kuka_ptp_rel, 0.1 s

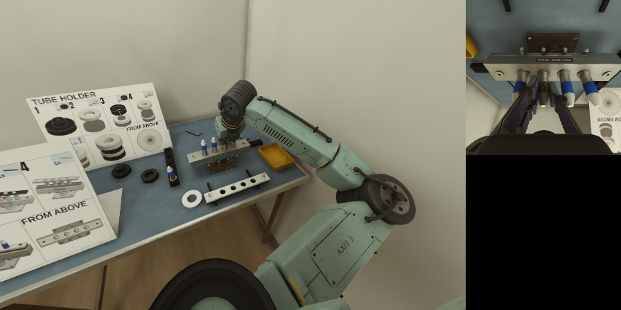R joints 80 92 -66 121 88 -85 -146, 708 -124 120, 49 7 -87, -13 99 0, 18. Torso joints 618. Base. Head -16 43. Camera 236 -23 493, 70 -20 -68, -28 -96 0

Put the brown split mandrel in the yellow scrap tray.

PTP_REL {A1 -0.10, A2 0.21, A3 0.35, A4 -0.21, A5 0.30, A6 -0.23, A7 -0.04}
GRIP(0.0)
